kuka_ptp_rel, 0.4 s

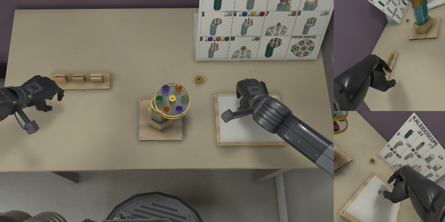R joints 105 47 -106 109 -115 52 -130, 530 -149 110, 0 -1 -100, 92 38 0, 14, tips 15 27 124, 15 67 126, 6 44 74, -10 41 66, -22 39 60. L joints 108 99 -101 124 90 -55 -2, 379 385 128, 0 1 -100, -90 44 1, 13, tips 15 -27 125, 15 -67 125, 7 -44 74, -10 -40 66, -21 -39 60. Torso joints 230. Base. Camera 139 -16 1091, 30 7 -95, 25 -97 1

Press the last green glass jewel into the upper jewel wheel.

R: PTP_REL {A1 -6.30, A2 0.38, A3 -1.50, A4 -3.35, A5 -5.25, A6 -5.74, A7 -0.43}
R: GRIP(13.7)
L: GRIP(12.9)
